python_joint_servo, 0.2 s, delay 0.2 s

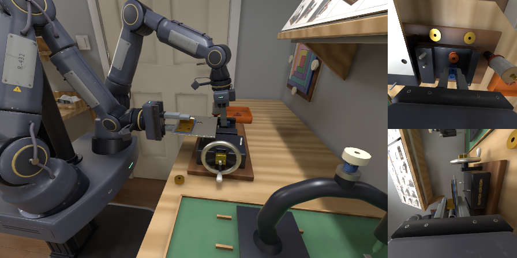R joints -89 49 -35 135 -117 66 80, 416 9 125, 100 -1 -1, -1 -1 -100, 24. L joints -28 31 -20 86 -12 60 15, 528 151 75, 14 0 -99, 2 100 0, 17. Torso joints 361. Base. Camera 515 -451 335, -15 89 -44, 99 16 -1
right.servo_j([-1.555, 0.856, -0.619, 2.355, -2.042, 1.149, 1.390])
right.gripper.move(0.024)
left.servo_j([-0.487, 0.542, -0.348, 1.505, -0.217, 1.054, 0.254])
left.gripper.move(0.017)
torso.move(0.361)
base.move(0.000, 0.000, 0.000)

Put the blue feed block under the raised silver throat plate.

right.servo_j([-1.556, 0.859, -0.619, 2.356, -2.042, 1.156, 1.394])
right.gripper.move(0.000)
left.servo_j([-0.481, 0.551, -0.347, 1.519, -0.216, 1.031, 0.255])
left.gripper.move(0.031)
